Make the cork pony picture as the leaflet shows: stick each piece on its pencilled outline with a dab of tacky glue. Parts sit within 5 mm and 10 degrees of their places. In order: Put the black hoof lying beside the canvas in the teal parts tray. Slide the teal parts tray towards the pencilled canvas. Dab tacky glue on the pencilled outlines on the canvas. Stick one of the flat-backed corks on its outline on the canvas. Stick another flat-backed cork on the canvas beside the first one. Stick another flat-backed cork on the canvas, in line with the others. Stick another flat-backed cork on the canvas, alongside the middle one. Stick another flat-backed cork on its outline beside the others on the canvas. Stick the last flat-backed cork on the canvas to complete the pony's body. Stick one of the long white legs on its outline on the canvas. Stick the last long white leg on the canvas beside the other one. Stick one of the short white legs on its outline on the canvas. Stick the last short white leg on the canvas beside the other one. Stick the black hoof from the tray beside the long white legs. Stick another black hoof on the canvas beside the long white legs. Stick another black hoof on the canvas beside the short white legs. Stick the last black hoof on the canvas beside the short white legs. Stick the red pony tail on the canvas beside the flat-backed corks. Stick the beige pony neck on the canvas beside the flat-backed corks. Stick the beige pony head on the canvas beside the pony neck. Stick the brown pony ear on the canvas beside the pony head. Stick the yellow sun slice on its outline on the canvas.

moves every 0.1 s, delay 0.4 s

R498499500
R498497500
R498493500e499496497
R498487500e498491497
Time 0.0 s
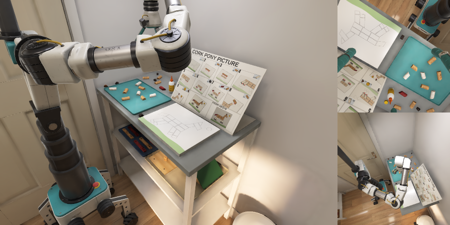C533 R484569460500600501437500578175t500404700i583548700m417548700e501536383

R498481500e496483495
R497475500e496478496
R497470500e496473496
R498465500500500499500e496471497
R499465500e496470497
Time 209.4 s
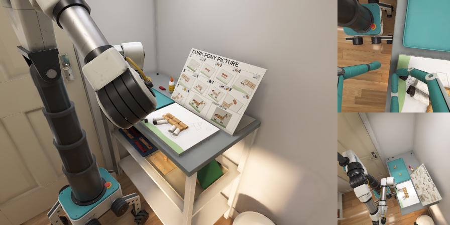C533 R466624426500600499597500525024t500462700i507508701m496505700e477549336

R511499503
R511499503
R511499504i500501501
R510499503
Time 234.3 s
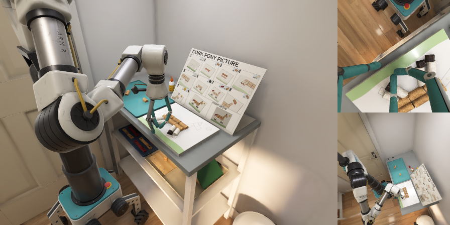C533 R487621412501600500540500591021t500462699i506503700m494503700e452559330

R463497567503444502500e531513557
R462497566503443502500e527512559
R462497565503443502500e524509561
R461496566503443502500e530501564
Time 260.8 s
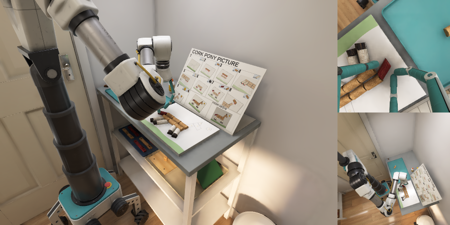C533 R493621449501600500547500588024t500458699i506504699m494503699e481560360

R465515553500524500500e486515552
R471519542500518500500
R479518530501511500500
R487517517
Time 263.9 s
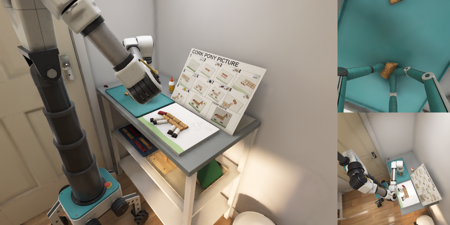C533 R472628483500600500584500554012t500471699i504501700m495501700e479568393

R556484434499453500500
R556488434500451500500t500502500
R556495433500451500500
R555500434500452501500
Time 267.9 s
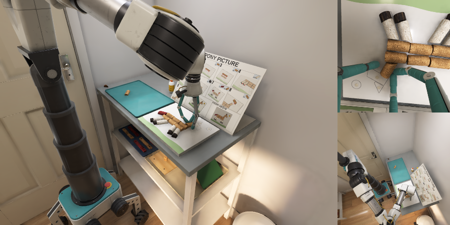C533 R524627423500600501476499597023t500458700i506503700m494503700e499524341

Ri499499500
Rm500501500
R498497501
R498491503m500502500
R495485506
R490478511500499500500m501500500
R480478519500498500500m500499500
R468481529500495500500
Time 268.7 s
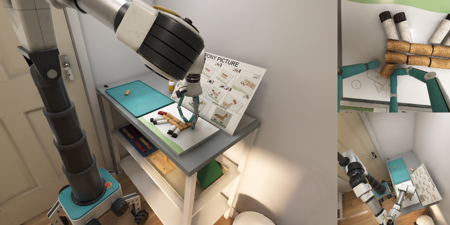C533 R524627423500600501476499597024t500458700i506504699m494504699e499524341

R455485542500490500500
R443487553500482500500e503532534
R436488560500475500500
R432488563500470500500
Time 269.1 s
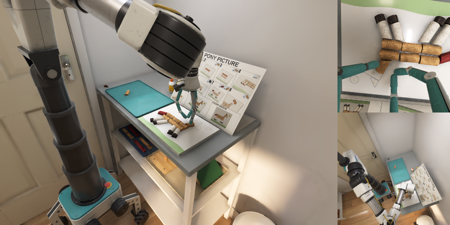C533 R519621428500600501474499597024t500458700i506503699m494504700e500525342

R431489565500468500500
R430491566500467500500
R429495566500466500500
R429498566500466499500
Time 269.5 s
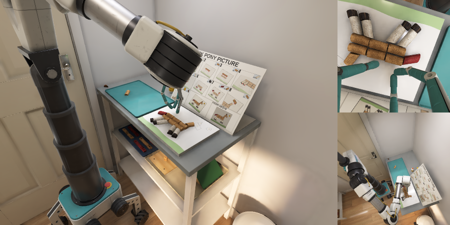C533 R504618443500600501457499590024t500458700i506503699m494504700e500533351

R429502565500466499500
R430505565501466500500
R430508564501466500500
R431510563501467500500
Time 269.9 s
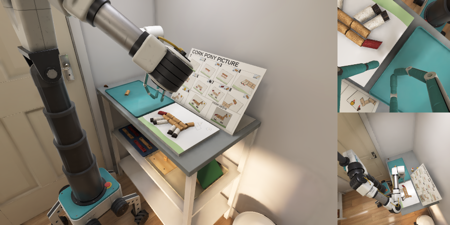C533 R479615466500600500424499565024t500458700i506503699m494504700e498549378

R434510560500471500500
R440509555500477500500
R448510547501484500500
R457511537501490500500
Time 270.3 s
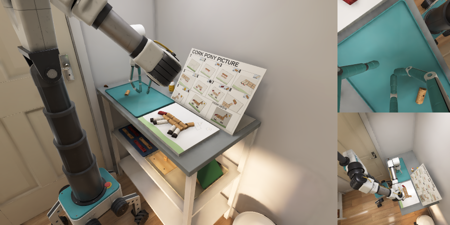C533 R457618487500600500406499533024t500458700i506503699m494504700e492556404

R469513526
R481513516
R490511508
hold
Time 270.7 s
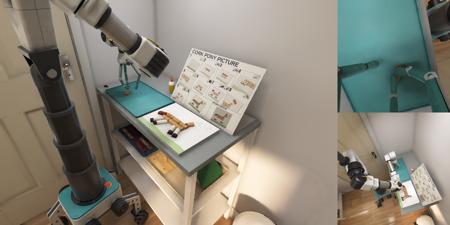C533 R440622503500600500401500512024t500458700i506503699m494504700e482558424

hold
hold
hold
R499508500t500503500i498499500m503498500
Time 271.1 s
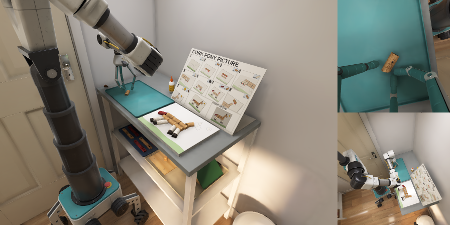C533 R436625507500600500401500511024t500458700i506503699m494504700e478559427

R498515500t500505500i496498500m504498500
R498517500t500505500
R498513500t500505500
Rt500505500m503499499
Rt500505500
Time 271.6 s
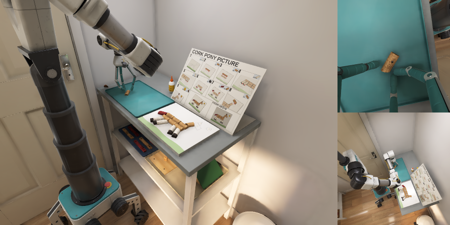C533 R436627508499600501401499511021t500461700i505503700m495503700e478559427

R499503499t500505500
R499503499t500506500
Rt500501500
Rt500504499i493498498m507497498
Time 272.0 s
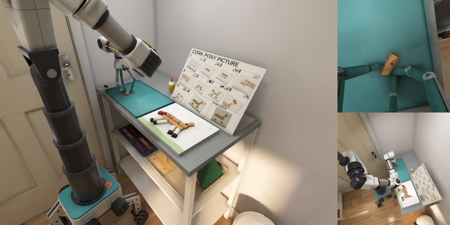C533 R435630508499600501401499511016t500467700i505501700m495502700e477560427

Rt500508498i488494495m512494495
Rt500512497i484492493m516492493
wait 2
R499497498t500508498i487494495m513494495
R501491496t500506499i489495496m511495496
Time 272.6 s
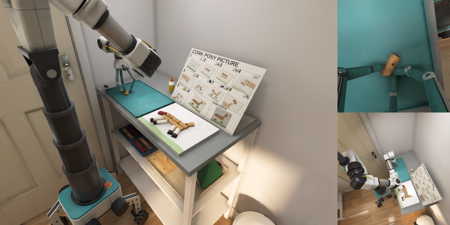C533 R435630508499600501401499511012t500472699i504501699m496501699e477560427

R508483490t500505499i491496497m510496497
R519477481500503499500t500504499i492496497m509496497
R534476468500510500500i492497497m508496497
R547478457500520500500t500503499i492497497
R555481449500533500500i493497497m507497497
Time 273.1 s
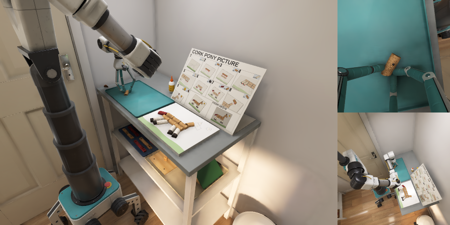C533 R435629507499600501401499511012t500472699i504501700m496502700e478560426

R559483446500544500500
R559485446499552499500t500503500
R558486448499556499500
R557488449499557499500m506497498
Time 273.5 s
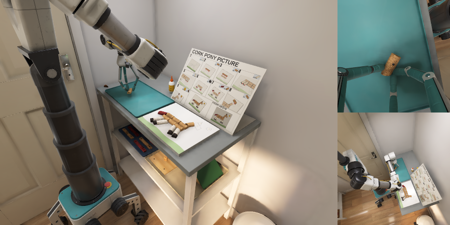C533 R444623500500600501402499519013t500471699i505501700m496502700e485558418

R557489450499558500500i494498498
R557490449499558500500
R557492449499558500500
R556495448499558499500
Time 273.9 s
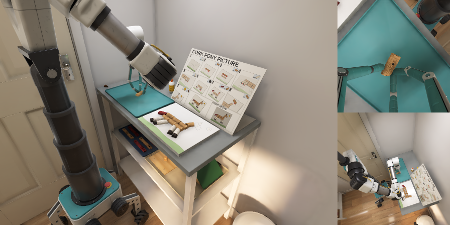C533 R463618482500600501424499565013t500471699i505501700m496502700e491558396

R557497448499558499500
R557500448499558499500
R558502448500558499500
R557504448500558499500
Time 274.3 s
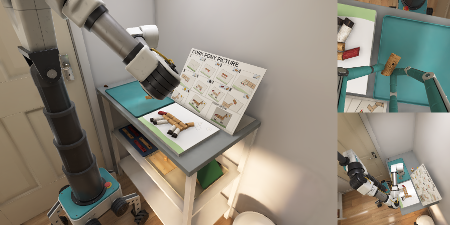C533 R484615464500600501486499599013t500471699i505501700m495502700e492555372

R557504448500558499500
R557505447500557499500
R558504447499554499500
R556504449500545499500
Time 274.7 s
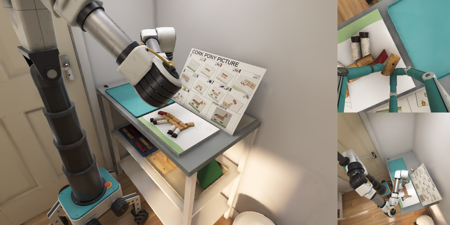C533 R502615447500600500547500588013t500471699i505501700m495502700e491550356

R552504453499534499500
R544505460500522499500
R536506468500513499500
R524508479
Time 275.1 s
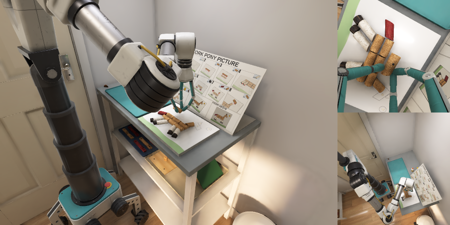C533 R518617433500600500586500550013t500471699i505501700m495502700e489546347

R513509488
R505507494
R501503498
hold
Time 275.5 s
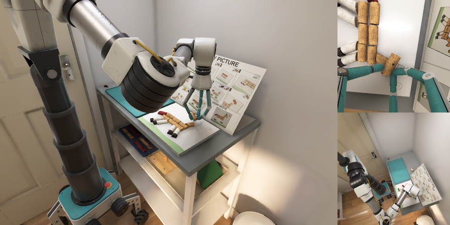C533 R533619420500600499598500521013t500471699i505501700m495502700e488542341

hold
hold
R498505500499500499500t500507498i489495495m511495495
R497511500499499499500t500509498i486493494m514493494
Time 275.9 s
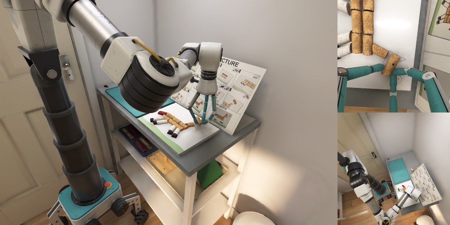C533 R537622417501600499598499519013t500471699i505501700m495502700e488541340

R495513500t500509498
R494510499m514493494
R494506499
R495504499
R497503500
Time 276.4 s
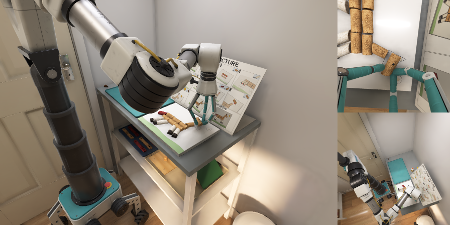C533 R537624416501600499598499520012t500472699i504501700m496501700e487543340

R498503500
hold
hold
Rt500494501i501502500m499502500
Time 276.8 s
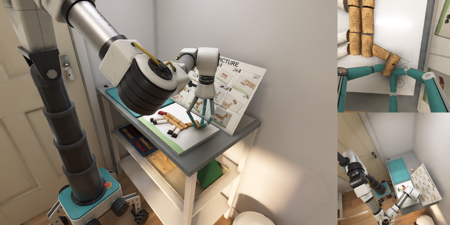C533 R536627416502600498598499520011t500472699i504501700m496501700e486543340

hold
Rt500493501i501502500m499502500
Rt500494500
hold
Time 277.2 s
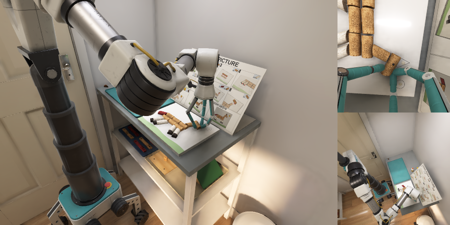C533 R536627416502600499598499520011t500472699i504501699m496501700e486543340

Rt500496500
Rt500496499i500502500
Rm500502500
Rt500496499i499503500m499502500
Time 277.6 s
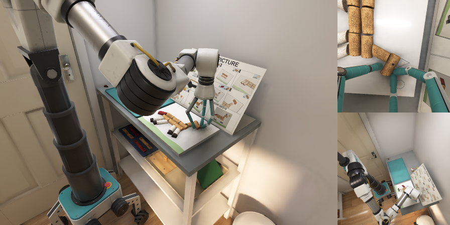C533 R536627416502600499598499520019t500464699i506502699m495503700e486544340

Rt500498500i499503501m499502500
hold
hold
R501496499i501500500m501499500
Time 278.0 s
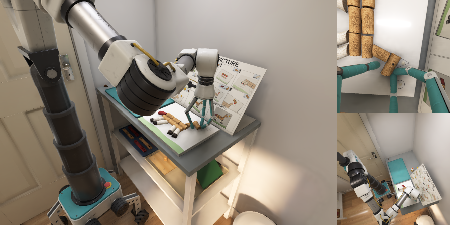C533 R536627416502600499598499520022t500459699i506503699m495503699e486544340

R502491500
R503483500i501499500
R501478501
R500481500t500500501i499500500
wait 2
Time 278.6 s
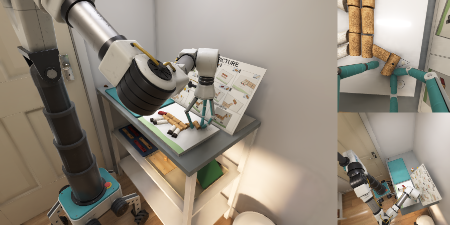C533 R536626416502600499598499520024t500458699i506503699m494503699e487543340

hold
hold
hold
hold
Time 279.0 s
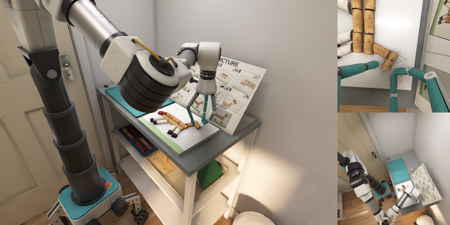C533 R537621416502600498598499520024t500458700i506503699m494503699e488541339

hold
R498498500
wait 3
R497494501t500515500i518511500m482510500
R495490503t500509500i522513500m477513500
R486486510t500499500i523514500m477514500
R475487519500499500500t500487500i518510500m483510500
R461489531500497500500t500485500i516509500m485509500
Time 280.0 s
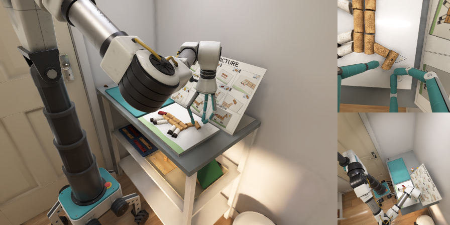C533 R537621416502600499598499520025t500459700i507503700m493504699e488541339

R450492541500494500500t500484500i515509500m485509500
R440494549500490500500t500484500i515509500m485509500
R433495554499486499500t500484500i515508500m485509500
R430495557499483499500t500484500i515508500m485508500
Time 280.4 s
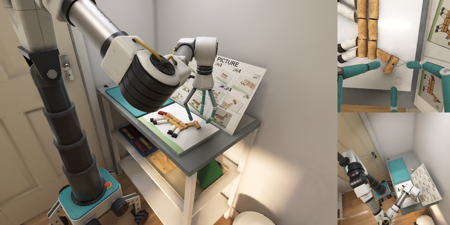C533 R532618420502600499598499521070t500458700i536520700m465520700e488541340

R428495558499482499500t500484500i514508500m485508500
R428495557500481499500t500487500i512507500m488507500e500523546
R428495556500481500500i507504499e505516549
R428495556500480500500e515504552
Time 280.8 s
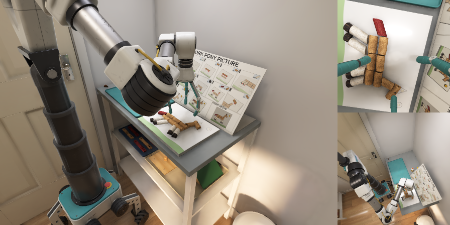C533 R511616437503600498594498534121t500433700i558533700m442533700e487551350

R428496556499480500500e519499559
R428498556499480500500e519496564
R428500555499480500500e515494569
R428503554499481500500e508496573
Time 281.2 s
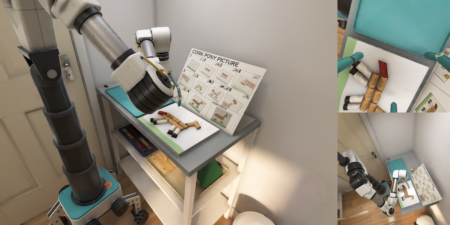C533 R492615452504600498587498550147t500420700i569540700m431540700e486557362

R428504555499481500500e501496576
R428506555499480500500e493496578
R429507556499480500500e488493580
R429507556499480499500e478495578
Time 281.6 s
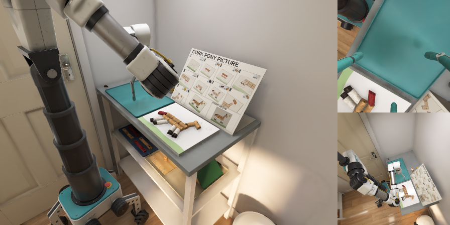C533 R469615470505600498573498568147t500420700i570540699m431540700e491558383

R429507555500481499500e468498575
R429507554500483500500e459500569
R431508552500485500500e455500563
R437507549500489500500e454498556
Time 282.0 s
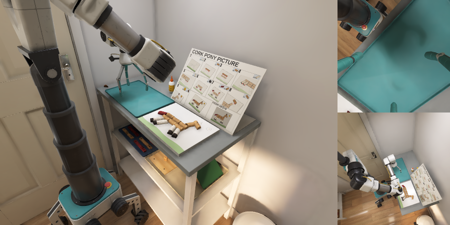C533 R447617488506600497557499582147t500420700i570540699m431540700e490556409

R445506544500492500500
R455506536
R464506528501497500500
R476508519
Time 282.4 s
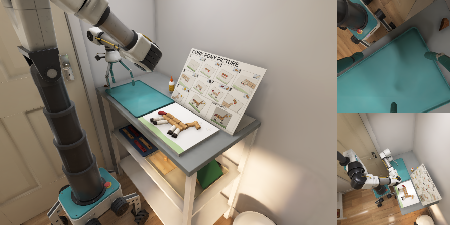C533 R426620505507600497541500591147t500420700i570540699m431540700e478556433

R485508511
hold
R497503501
R498501500
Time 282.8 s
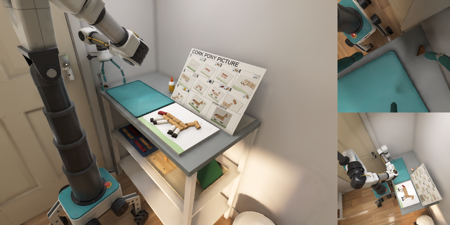C533 R411622517508600497536500593147t500420700i570540699m431540700e462555448

hold
hold
hold
hold
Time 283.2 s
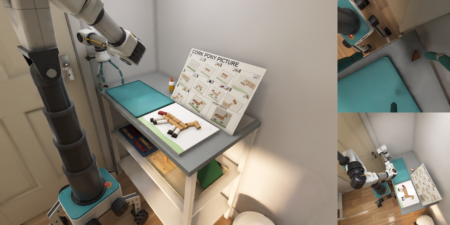C533 R409624518508600498536499593147t500420700i570540699m431540700e461555448

hold
hold
R499500499
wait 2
R499503501
R500506501
R500510501
R500513501
R499513500
R499510500
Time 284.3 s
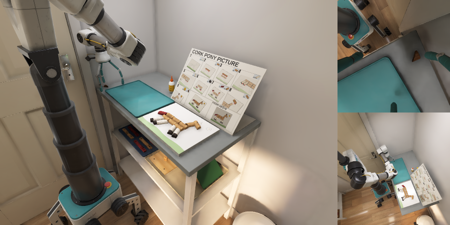C533 R409624518508600498536499593147t500420700i570540699m431540700e461556448

R500506497
R503502495
R505501492
R506500491
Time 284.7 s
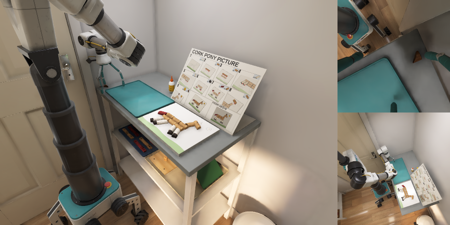C533 R410628518508600498536499593147t500420700i570540699m431540700e460556448

R506500491499500500500
R505499491
R506499491
R506499491e511499494
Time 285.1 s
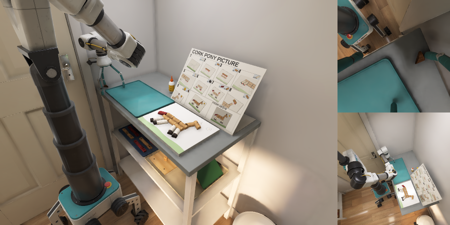C533 R410630517507600498536499593147t500420700i570540699m431540700e461557446

R505499493
R502499495
hold
R499499499
